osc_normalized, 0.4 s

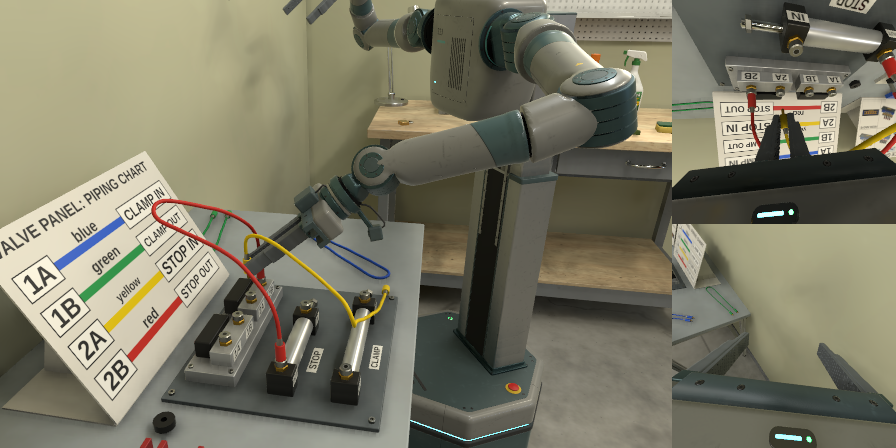R 423 -434 483, 76 14 -64, 30 -94 16, 128. L 738 476 130, 78 -15 -60, 19 98 -1, 13. Base. Camera 839 1251 549, -28 -87 -41, -95 30 0

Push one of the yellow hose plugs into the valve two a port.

[0.000, 0.000, 0.000, 0.000, 0.000, 0.000, -1.00, -0.001, -0.001, -0.034, 0.000, 0.000, 0.000, 0.99, 0.000, 0.000, 0.000]
